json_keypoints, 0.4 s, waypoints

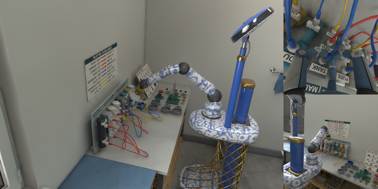R 731 137 223, 51 -2 -86, 0 100 -1, 7, tips 0 -15 133, 8 6 131, -3 9 131. Base. Camera 176 1807 1158, 23 -87 -43, -96 -27 2
{"arm": {"points": [669.4, 138.9, 325.9, 731.1, 123.5, 223.2, 731.2, 150.7, 222.8], "thumb": [0.0, -15.1, 133.0], "index": [8.4, 6.5, 130.8], "middle": [-3.1, 8.6, 131.1]}, "base": [0.0, 0.0, 0.000]}

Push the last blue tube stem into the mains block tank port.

{"arm": {"points": [696.3, 140.8, 333.5, 754.3, 120.5, 228.6, 756.5, 158.8, 229.5], "thumb": [0.0, 10.9, 111.0], "index": [-17.8, -10.3, 100.8], "middle": [18.5, -10.3, 100.1]}, "base": [0.5, 0.1, 0.000]}
